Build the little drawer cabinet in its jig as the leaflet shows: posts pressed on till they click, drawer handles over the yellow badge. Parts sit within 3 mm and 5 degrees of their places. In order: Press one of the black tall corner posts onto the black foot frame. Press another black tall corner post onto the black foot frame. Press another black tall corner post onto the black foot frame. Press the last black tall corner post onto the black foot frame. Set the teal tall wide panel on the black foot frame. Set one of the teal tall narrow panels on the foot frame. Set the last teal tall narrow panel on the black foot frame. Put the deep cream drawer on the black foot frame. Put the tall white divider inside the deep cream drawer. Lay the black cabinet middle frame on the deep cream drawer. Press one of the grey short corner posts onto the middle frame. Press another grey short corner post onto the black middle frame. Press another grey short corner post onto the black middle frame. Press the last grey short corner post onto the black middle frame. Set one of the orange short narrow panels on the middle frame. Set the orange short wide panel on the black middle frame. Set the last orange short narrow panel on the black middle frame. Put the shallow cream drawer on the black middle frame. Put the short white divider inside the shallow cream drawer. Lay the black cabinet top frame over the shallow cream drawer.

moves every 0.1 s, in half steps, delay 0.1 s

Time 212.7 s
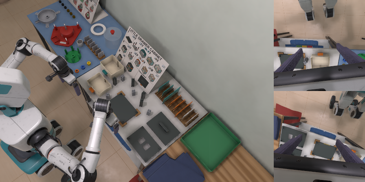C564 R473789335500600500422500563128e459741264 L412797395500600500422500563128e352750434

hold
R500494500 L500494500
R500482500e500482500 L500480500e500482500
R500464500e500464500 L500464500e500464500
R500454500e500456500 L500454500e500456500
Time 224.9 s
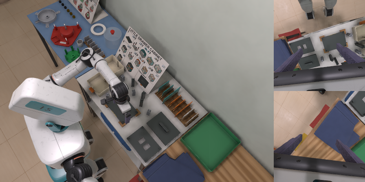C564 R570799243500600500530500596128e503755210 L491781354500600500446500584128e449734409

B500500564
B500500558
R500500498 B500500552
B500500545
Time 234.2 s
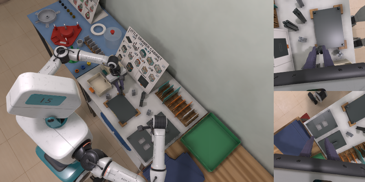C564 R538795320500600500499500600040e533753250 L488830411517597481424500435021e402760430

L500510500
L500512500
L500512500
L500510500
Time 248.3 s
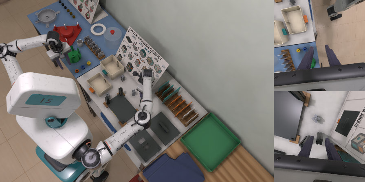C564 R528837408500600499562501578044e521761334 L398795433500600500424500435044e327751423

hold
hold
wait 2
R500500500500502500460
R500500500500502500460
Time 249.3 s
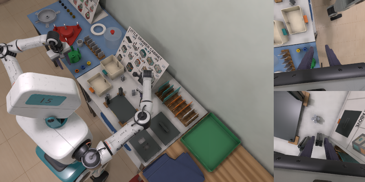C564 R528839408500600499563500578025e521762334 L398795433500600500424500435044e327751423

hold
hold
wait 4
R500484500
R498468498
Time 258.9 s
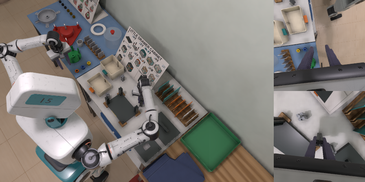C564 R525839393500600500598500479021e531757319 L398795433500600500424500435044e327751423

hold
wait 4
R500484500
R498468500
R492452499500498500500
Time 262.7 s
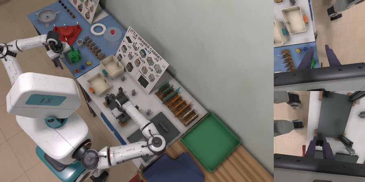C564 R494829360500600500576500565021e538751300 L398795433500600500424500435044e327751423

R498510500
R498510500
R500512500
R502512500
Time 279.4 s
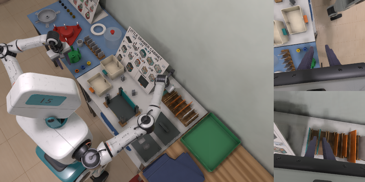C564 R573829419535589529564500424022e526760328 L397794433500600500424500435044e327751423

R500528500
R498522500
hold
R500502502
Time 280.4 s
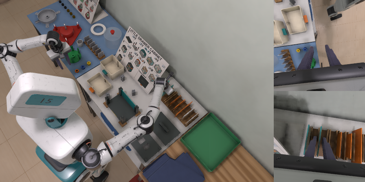C564 R573836419535589529564500424022e525764329 L397794433500600500424500435044e327751423

hold
hold
hold
hold
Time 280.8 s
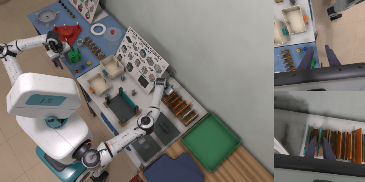C564 R573836419535589530564500424022e526764328 L397794433500600500424500435044e327751423

hold
hold
hold
R500482500
R500462500
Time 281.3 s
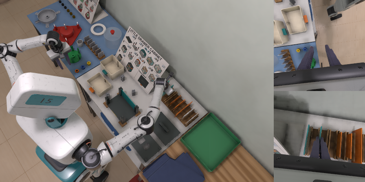C564 R573836419535589530564500424003e526764328 L397794433500600500424500435044e327751423

R500430500
R498406498
R489394491
R474398482
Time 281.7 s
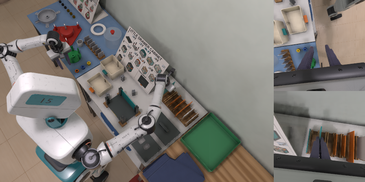C564 R573822419535589530565500424003e527757327 L398794433500600500424500435044e327751423

R450420465
R427446447
R407468433
R396480424
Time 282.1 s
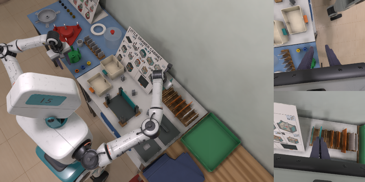C564 R560803409536588531565500424003e533744312 L397795433500600500424500435044e327751423

R390486420
R390486418e507472449
R388488418
R388488420
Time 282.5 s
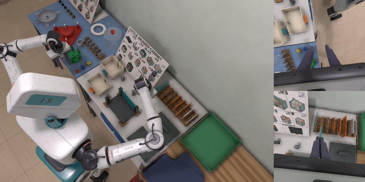C564 R536799392536588531565500424003e535738299 L398794433500600500424500435044e327751423

R392490422
R396496426e493476491
R414512438
R435532454496500502500
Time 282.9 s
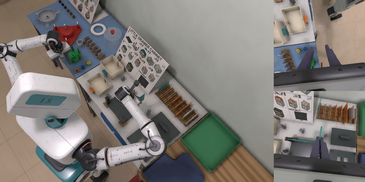C564 R515797377536588531565501424003e535735295 L398794433500600500424500435044e327751423

R461540474
R485536489
R496522498
hold
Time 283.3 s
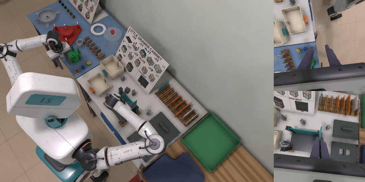C564 R506804370535589529565500424003e535736297 L397795433500600500424500435044e327751423

hold
hold
R500500500
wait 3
R500502500
R500506500
R500508500
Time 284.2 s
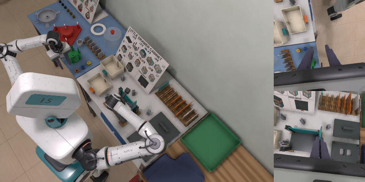C564 R506805370535589529565500424003e535736297 L397794433500600500424500435044e327751423

R500510500
R500510500
R500510500
R500510500
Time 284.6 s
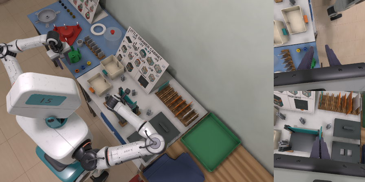C564 R506807371535589529565500424003e535738298 L397794433500600500424500435044e327751423

R500510500
R500510500
R500510500
R500510500
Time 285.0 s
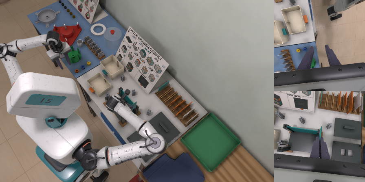C564 R506809371535589529565500424003e536739298 L397794433500600500424500435044e327751423

R500508498
R500508500
R500510500500502500500
R500510500
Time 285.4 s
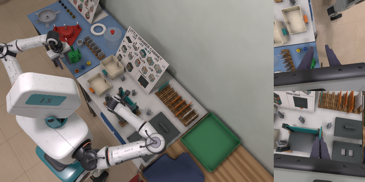C564 R506811370535589529565500424003e536740299 L397794433500600500424500435044e327751423

R500508500
hold
hold
hold
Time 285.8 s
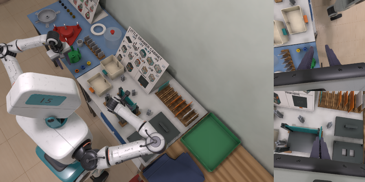C564 R506813370535589529564500423003e536741299 L397794433500600500424500435044e327751423

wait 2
R500506500
R500514500
R500524500e500504504
R500532500
R500536500
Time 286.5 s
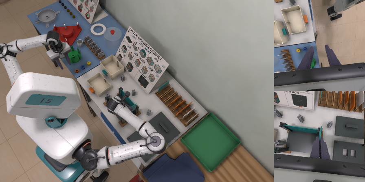C564 R506817371535589529564500423003e536742300 L397795433500600500424500435044e327751423

R500542500
R500546500
R500544500
R500540500
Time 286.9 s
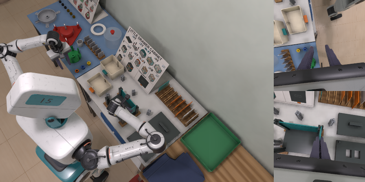C564 R506825371535589529564500423003e537746302 L397794433500600500424500435044e327751423

R500534500
R500522500
R500512500
R500508500
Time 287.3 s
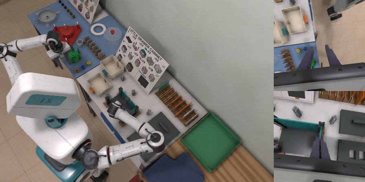C564 R506832370535589529564500423003e537751304 L397794433500600500424500435044e327751423

R500506500
Re498494502
hold
hold
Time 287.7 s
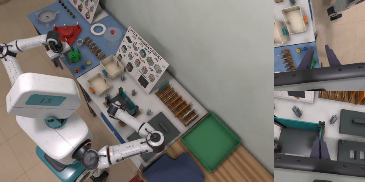C564 R506833371535589529564500423003e537750304 L397795433500600500424500435044e327751423

hold
hold
R500502500500500500519
hold
hold
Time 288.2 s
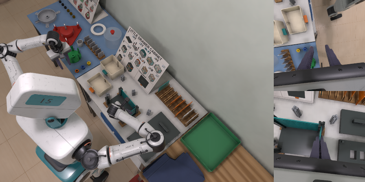C564 R506833371535589529564500423017e537750304 L397794433500600500424500435044e327751423

hold
hold
R500496500
R500486500
R500472500
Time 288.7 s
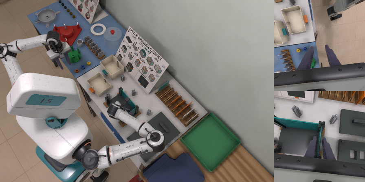C564 R506833371535589529564500423022e537750304 L397794433500600500424500435044e327751423

R502450500
R507436505
R527440526500500498500
R551456547502500496500e497478494
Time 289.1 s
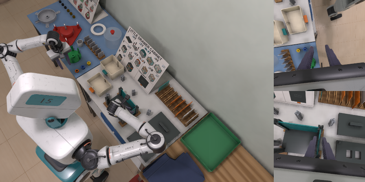C564 R507821372535589530564500423022e536744301 L397794433500600500424500435044e327751423

R573472567504500496500e498488500
R586484580506500495500e499502508
R591492586505500493500e498508518
R593496585507500491500e495512529
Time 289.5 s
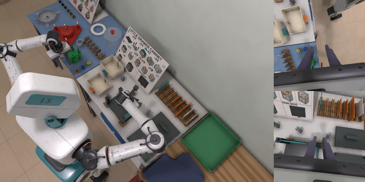C564 R521816385538587531564500423022e536743302 L397794433500600500424500435044e327751423

R593494587507500491500e493512533
R595494587507498493500e490512539
R593494587507498493500
R593496587507500491500
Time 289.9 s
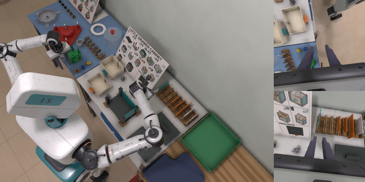C564 R545814406542584535564500423022e533746312 L397794433500600500424500435044e327751423

R588502584507500491500
R580510577507498493500
R562526558505498493500
R540540538506500495500
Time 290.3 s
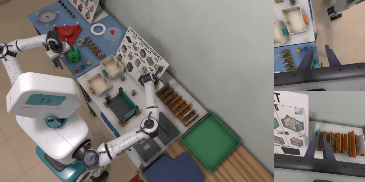C564 R561815422545581538564500423022e529751322 L397794433500600500424500435044e327751423

R520540520
R505530508502500498500
R498516500
R498506500
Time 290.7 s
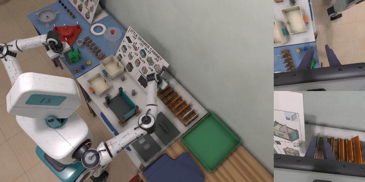C564 R567822427547579539564500423022e527757327 L398794433500600500424500435044e327751423

R500502500
hold
hold
R498508500
R496518500
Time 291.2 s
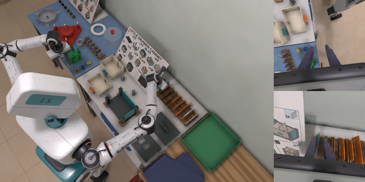C564 R567823427547579540564500423022e527757327 L397794433500600500424500435044e327751423

R496528502500498500500
R498534502
R500538500
R500538500
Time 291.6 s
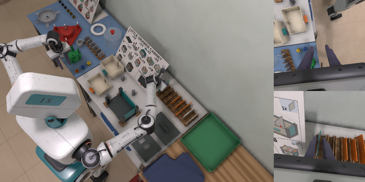C564 R566829428547579540565500424022e526760328 L397794433500600500424500435044e327751423

R502530500
R500520500
R500510500
hold
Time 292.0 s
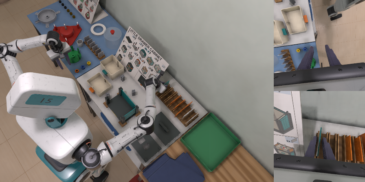C564 R566835428547579540565500424022e526764328 L397794433500600500424500435044e327751423

hold
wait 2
R500498500500500500478
hold
R500500500
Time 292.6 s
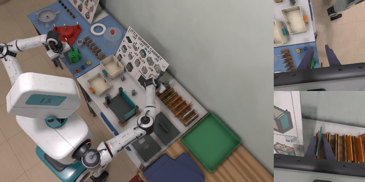C564 R566836428547579540565500424022e526764328 L397794433500600500424500435044e327751423

hold
hold
hold
hold
